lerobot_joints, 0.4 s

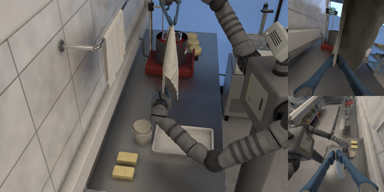R joints -21 129 45 70 -52 123 -106, 444 -297 588, 0 76 -65, 100 0 0, 2. L joints 52 -2 -54 72 -86 65 -84, 476 -291 197, -28 -95 -11, -96 28 0, 2. Camera 731 1034 1168, -9 -80 -60, -99 12 -2
{"right_j1.pos": -21.3, "right_j2.pos": 129.0, "right_j3.pos": 44.9, "right_j4.pos": 70.3, "right_j5.pos": -51.9, "right_j6.pos": 123.1, "right_j7.pos": -106.3, "right_grip.pos": 2, "left_j1.pos": 52.2, "left_j2.pos": -2.2, "left_j3.pos": -54.4, "left_j4.pos": 72.4, "left_j5.pos": -86.1, "left_j6.pos": 64.9, "left_j7.pos": -83.7, "left_grip.pos": 1}

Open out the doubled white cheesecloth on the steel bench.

{"right_j1.pos": -21.3, "right_j2.pos": 129.0, "right_j3.pos": 44.9, "right_j4.pos": 70.3, "right_j5.pos": -51.9, "right_j6.pos": 123.1, "right_j7.pos": -106.3, "right_grip.pos": 0, "left_j1.pos": 52.2, "left_j2.pos": -2.2, "left_j3.pos": -54.4, "left_j4.pos": 72.4, "left_j5.pos": -86.1, "left_j6.pos": 64.9, "left_j7.pos": -83.7, "left_grip.pos": 0}
